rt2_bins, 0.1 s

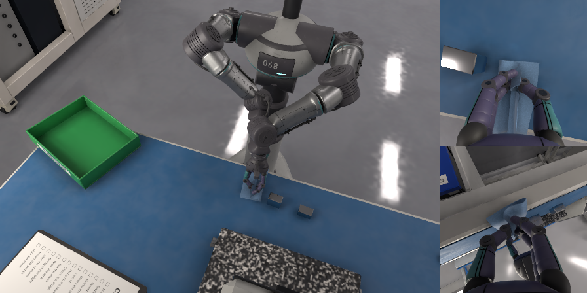R 378 40 876, 74 31 -60, -10 93 36, 0, tips 0 -2 96, 8 1 97, -8 1 97. L 475 50 876, 38 10 -92, 11 -99 -6, 0, tips 0 4 96, 8 -1 97, -8 0 97. Camera 935 100 1622, -59 -19 -78, -34 94 2

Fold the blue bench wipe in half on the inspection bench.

0 128 129 128 129 128 127 255 128 128 128 128 128 128 128 128 128 128 129 128 129 128 127 255 128 128 128 128 128 128 128 128 128
